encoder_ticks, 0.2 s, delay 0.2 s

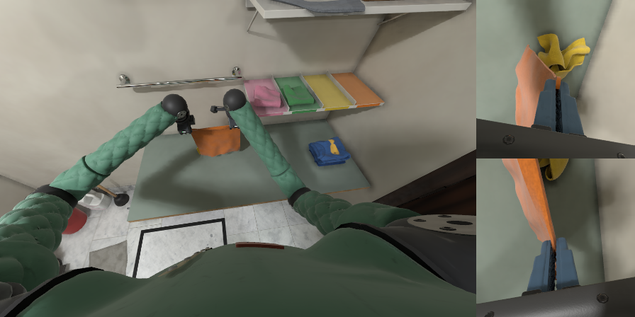R joints 26 10 -28 115 13 -112 122, 734 -72 1043, 38 2 -93, 93 0 38, 4. L joints 44 38 -53 117 41 -96 -32, 734 143 1042, 38 -1 -93, 93 0 38, 3. Torso joints 854. Base. Head -9 54. Camera 136 -9 1603, 57 -9 -82, -15 -99 0
2342,2167,1732,3360,2190,769,3440,4,2554,2485,1439,3382,2511,955,1685,3,854,0,0,2048,1950,2667

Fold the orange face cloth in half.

2344,2169,1731,3359,2187,767,3440,2,2555,2487,1438,3381,2507,950,1687,3,854,0,0,2048,1949,2666
